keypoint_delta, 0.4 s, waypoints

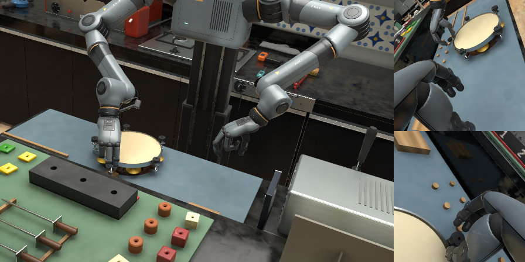R -166 741 1097, 0 100 1, 15 1 -99, 36, tips 17 21 123, 26 73 125, 6 74 124, -13 41 65. L 202 675 1126, 0 100 0, 99 0 16, 55, tips 16 -11 123, 27 -83 125, 6 -83 125, -13 -40 66. Base. Camera 815, 7 48 88, 99 -14 0

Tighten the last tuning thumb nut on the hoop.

R497500503480500482524500518t499505501i499494500m500495500r500500501 L500500500504500501495500500t500500500i500500500m500500500r500500500
